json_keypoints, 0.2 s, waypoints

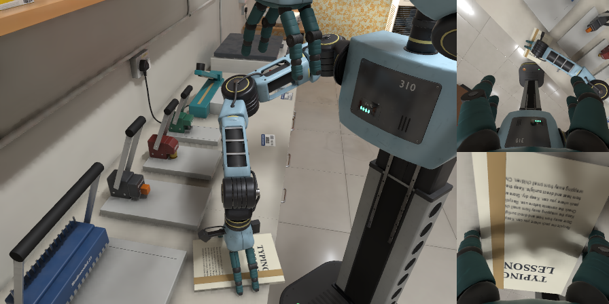R 497 -51 1, 1 0 -100, -28 -96 -1, 112, tips 19 -85 121, 19 87 119, -19 87 119, -19 -87 119. L 444 -19 513, 0 0 -100, 0 -100 0, 112, tips 19 66 131, 19 -66 131, -19 -66 131, -19 66 131. Camera 804 395 690, -45 -70 -56, -84 54 0
{"right": {"points": [496.1, -51.7, 121.2, 515.7, 12.0, 1.6, 478.3, -114.3, 0.8], "thumb": [19.2, -84.7, 121.4], "index": [18.6, 86.8, 119.3], "middle": [-18.6, 86.5, 119.2], "ring": [-18.6, -86.9, 119.2]}, "left": {"points": [444.3, -19.3, 633.5, 444.2, -85.1, 513.4, 444.2, 46.6, 513.5], "thumb": [18.6, 66.1, 131.0], "index": [18.6, -66.1, 131.0], "middle": [-18.6, -66.1, 131.0], "ring": [-18.6, 66.1, 131.0]}}

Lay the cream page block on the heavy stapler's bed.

{"right": {"points": [489.2, -44.3, 118.6, 492.8, 21.3, -1.5, 485.9, -110.2, -1.3], "thumb": [18.6, -82.2, 123.7], "index": [18.6, 81.6, 123.4], "middle": [-18.6, 82.8, 122.5], "ring": [-18.6, -83.0, 123.1]}, "left": {"points": [444.9, -19.1, 633.3, 444.8, -85.0, 513.3, 444.9, 46.7, 513.3]}}
